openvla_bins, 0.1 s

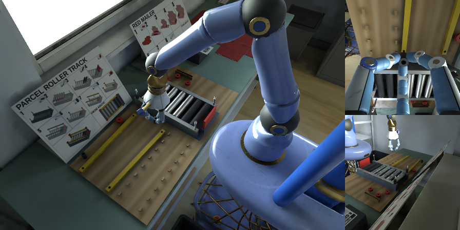R -62 14 912, -7 67 74, -46 -68 57, 13, tips 0 -13 146, 14 8 146, -12 8 146. Base. Camera 900, 0 -61 -79

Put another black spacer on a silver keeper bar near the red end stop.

148 125 129 130 123 118 0 128 128 128 128 128 128 128 128 128 128 128 128
